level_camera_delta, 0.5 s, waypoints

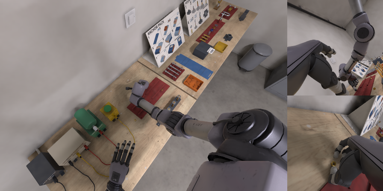R -20 869 496, -1 100 0, 24 0 97, 13, tips 16 27 108, 23 66 110, 5 44 74, -11 40 66, -27 37 59. L -64 675 41, 28 43 86, -13 90 -40, 96, tips 15 12 123, 26 -105 124, 5 -106 125, -16 -106 122, -40 -102 103. Base. Head -52 63. Camera 1669, 0 89 45, 100 0 0

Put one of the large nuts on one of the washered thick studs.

R500503500500500500494t500504500i500496500m500500499r500500499l500500500 L500500500t500500500 B500500500
